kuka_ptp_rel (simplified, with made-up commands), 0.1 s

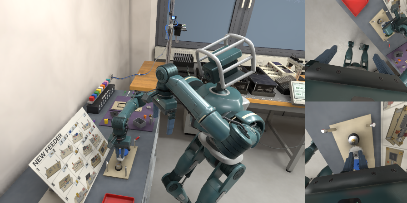R joints 76 22 -76 79 -105 95 -3, 525 -95 67, 0 0 -100, 85 -53 0, 15. L joints 117 27 -76 89 -64 115 -108, 403 105 381, 0 0 -100, 0 -100 0, 110. Torso joints 364. Base. Camera 721 656 824, -39 -79 -48, -91 41 5

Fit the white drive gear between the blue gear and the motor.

R: PTP_REL {A1 -0.17, A2 0.00, A3 -0.10, A4 -0.06, A5 -0.13, A6 -0.21, A7 -0.05}
R: GRIP(0.0)
